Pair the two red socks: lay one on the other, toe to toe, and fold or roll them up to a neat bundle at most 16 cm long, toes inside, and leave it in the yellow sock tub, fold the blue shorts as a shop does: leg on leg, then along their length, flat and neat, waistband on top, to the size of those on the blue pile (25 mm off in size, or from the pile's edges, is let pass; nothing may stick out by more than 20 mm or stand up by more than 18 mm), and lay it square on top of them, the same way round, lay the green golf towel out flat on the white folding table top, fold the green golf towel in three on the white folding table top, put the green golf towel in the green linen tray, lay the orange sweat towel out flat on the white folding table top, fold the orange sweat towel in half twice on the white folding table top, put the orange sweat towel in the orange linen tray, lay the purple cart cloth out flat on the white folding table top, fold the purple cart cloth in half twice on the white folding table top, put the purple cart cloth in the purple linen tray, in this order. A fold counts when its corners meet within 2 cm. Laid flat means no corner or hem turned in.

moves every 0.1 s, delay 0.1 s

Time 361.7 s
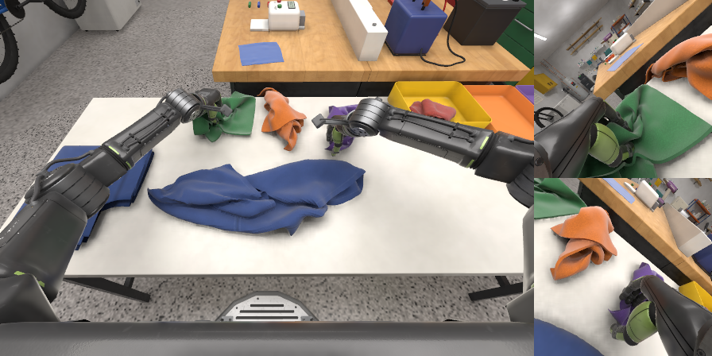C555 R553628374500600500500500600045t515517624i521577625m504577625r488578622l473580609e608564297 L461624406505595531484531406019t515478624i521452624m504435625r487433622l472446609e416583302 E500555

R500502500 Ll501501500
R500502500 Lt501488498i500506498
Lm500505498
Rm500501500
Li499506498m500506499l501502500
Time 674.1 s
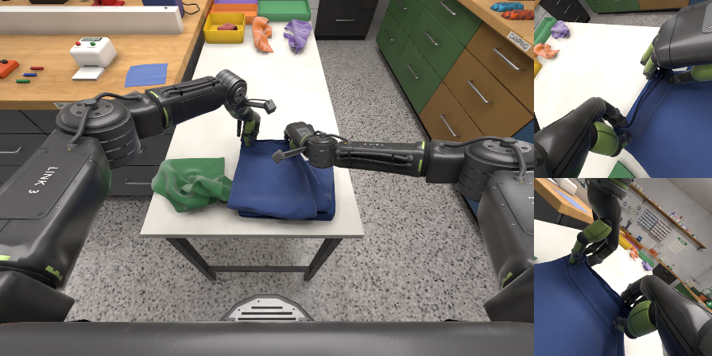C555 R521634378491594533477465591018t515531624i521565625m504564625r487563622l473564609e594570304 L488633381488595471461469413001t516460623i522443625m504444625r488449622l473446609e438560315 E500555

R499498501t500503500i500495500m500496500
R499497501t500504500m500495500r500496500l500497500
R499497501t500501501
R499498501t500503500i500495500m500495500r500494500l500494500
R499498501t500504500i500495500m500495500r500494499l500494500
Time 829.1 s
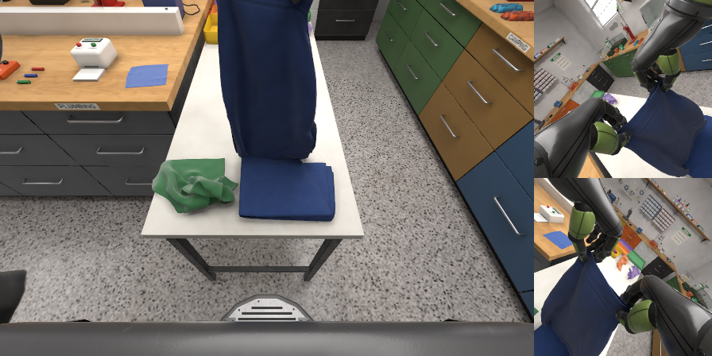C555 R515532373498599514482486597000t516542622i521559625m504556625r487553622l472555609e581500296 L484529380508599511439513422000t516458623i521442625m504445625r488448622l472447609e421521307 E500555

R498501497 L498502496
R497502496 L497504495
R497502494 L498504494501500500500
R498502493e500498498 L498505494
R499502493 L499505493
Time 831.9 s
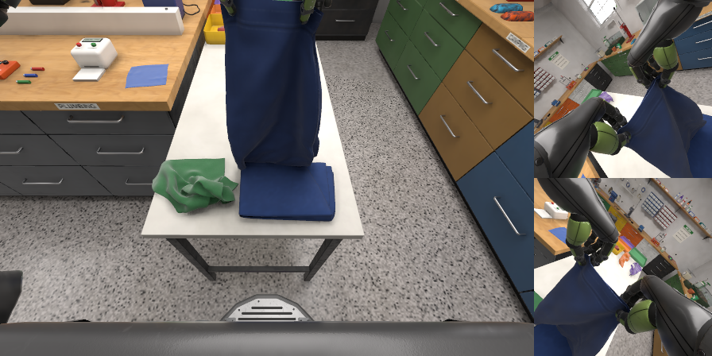C555 R518537365498599512482488598000t516542622i521559625m504556625r487553622l472555609e589500293 L488537372508599510439512422000t516458623i521442625m504445625r488448622l472447609e415525306 E500555

R509498500 L509499501
R509498500 L508499501
R508498500 L508499501500499500500
R508498500e503500498 L508499501
R508498500 L508499501
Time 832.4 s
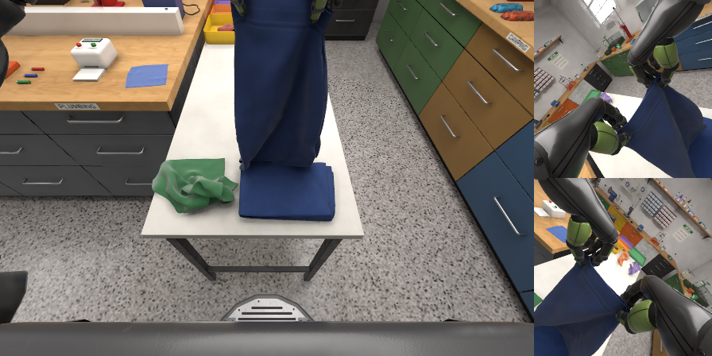C555 R523537366498599512482488598000t516542622i521559625m504556625r487553622l472555609e592502292 L492537373507599510439512421000t516458623i521442625m504445625r488448622l472447609e419525308 E500555

R508497500 L507499501
R506498500 L506499501
R504498500 L504499500
R503498499 L502499499
hold
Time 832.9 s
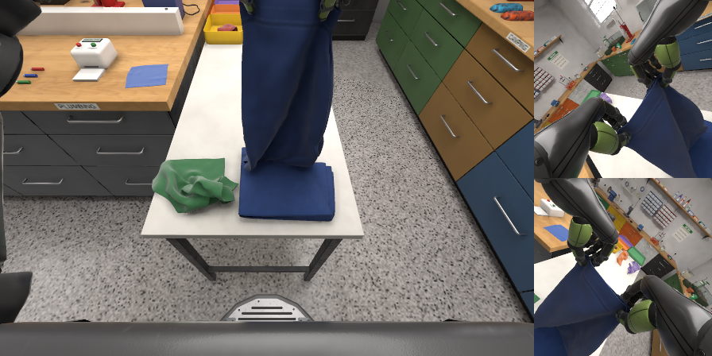C555 R527537367498599512482488598000t516542622i521559625m504556625r487553622l472555609e594502291 L496537375507599510440512421000t516458623i521442625m504445625r488448622l472447609e423524309 E500555

hold
hold
hold
hold
L499499499
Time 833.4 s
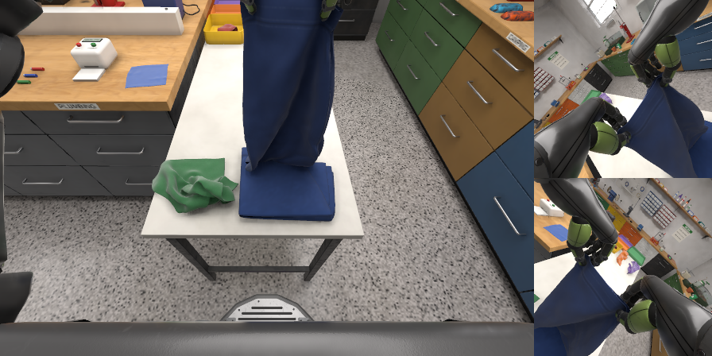C555 R527537367498599512482488598000t516542622i521559625m504556625r487553622l472555609e594502291 L496537375507599510440512421000t516458623i521442625m504445625r488448622l472447609e423524309 E500555

hold
hold
hold
hold
hold
R499496499501500500500 L498496499
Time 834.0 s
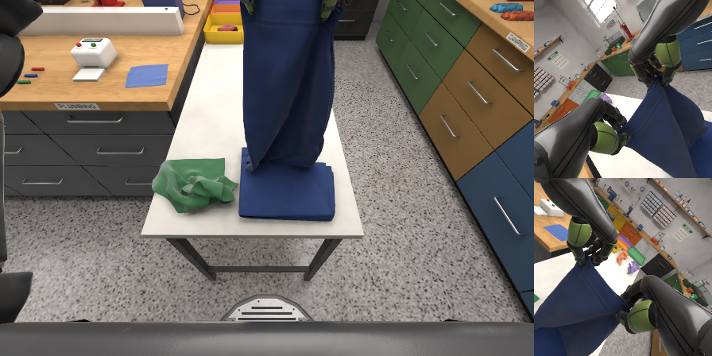C555 R527537367498599512482488598000t516542622i521559625m504556625r487553622l472555609e594502291 L496537375507599510440512421000t516458623i521442625m504445625r488448622l472447609e423524309 E500555

R497494499 L496494499501500500500
R494491499501499501500 L494492498501499499500
R493490499502498501500 L491491498501499499500
R492489500 L490490498502499499500
R492489501502499500500 L490489498502499499500e493496496
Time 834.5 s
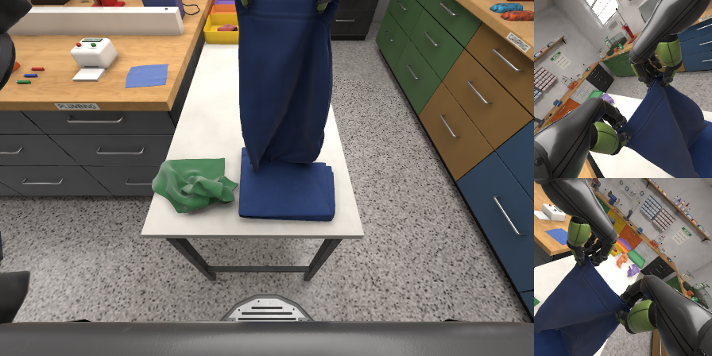C555 R525534367497599514480486597000t516542622i521559625m504556625r487553622l472555609e593501291 L493534375508599511441514421000t516458623i521442625m504445625r488448622l472447609e421524308 E500555

R492490502503499500500 L490490498502499498500e494496496
R492491502503499501500 L491492499502499498500e494499497
R492493502502499501500 L491494500502499499500
R492493503502499501500 L492493501502499499500
R492496506502499500500 L492495503502498499500
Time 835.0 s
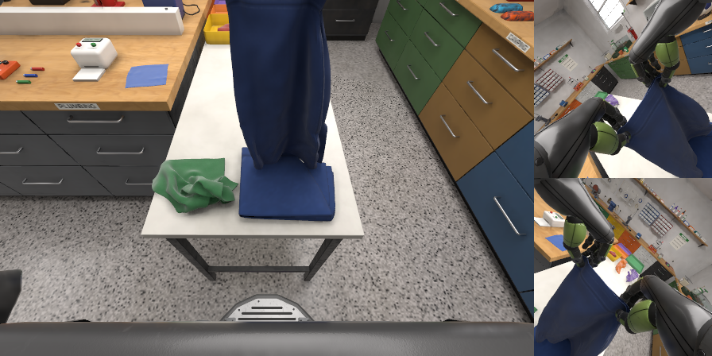C555 R520529369496598518479482596000t516542622i521559625m504556625r487553622l472555609e589500292 L488530375511598515443519420000t516458623i521442625m504445625r488448622l472447609e417522306 E500555

R492496507503498500500 L491495506502498499500
R492496508503498501500 L491495508502499498500
R493496509503499501500 L492495508502499498500
R493496509503499501500 L493497508502499499500
R494497508503499501500 L494498508502499499500
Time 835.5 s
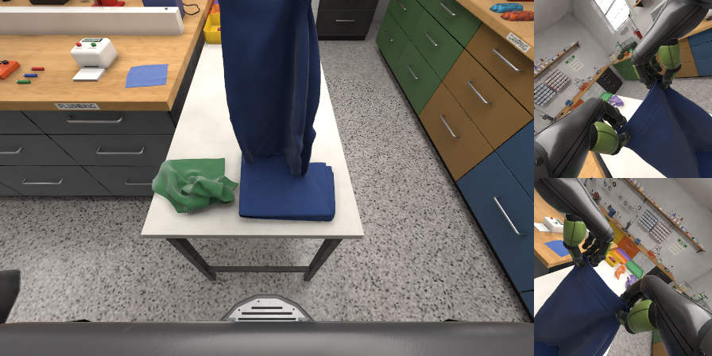C555 R516528375494597522476477594000t516542622i521559625m504556625r487553622l472555609e586501295 L484528380513597519445523419000t516458623i521442625m504445625r488448622l472447609e416523305 E500555

R495498508e492501504 L494498508502499499500
R496498509502499501500e491501504 L494498507502499499500
R496498509502499501500 L495498507502499499500
R496499509502499500500 L495499508502499499500
R495498510503499500500 L496499509502499499500
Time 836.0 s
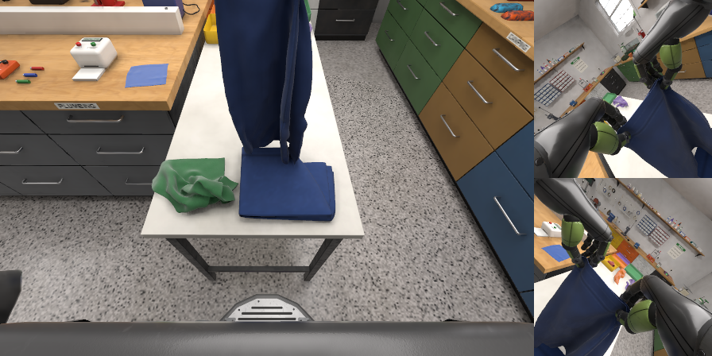C555 R513527381493596525475474593000t516542622i521559625m504556625r487553622l472555609e582501297 L481527385514596522447527419000t516458623i521442625m504445625r488448622l472447609e416524306 E500555

R496498510 L496499509502499499500
R497499510502499501500 L496498509502499499500
R497499509502499501500 L496498509502499499500
R497498508 L497498508
R498498507502500501500 L498499506501499499500
